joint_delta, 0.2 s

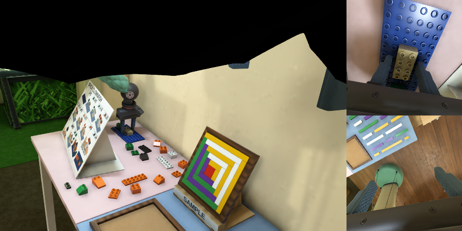R joints 65 71 -42 122 -84 115 -132, 599 -434 618, 0 0 -100, 0 -100 0, 110. L joints 70 61 -112 68 90 -52 -64, 727 705 27, -3 9 -100, -97 -25 0, 45. Torso joints 885. Base. Camera 423 -633 672, 35 86 -38, 93 -35 6

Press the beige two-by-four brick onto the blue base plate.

L500500500500500500499500 B500500500
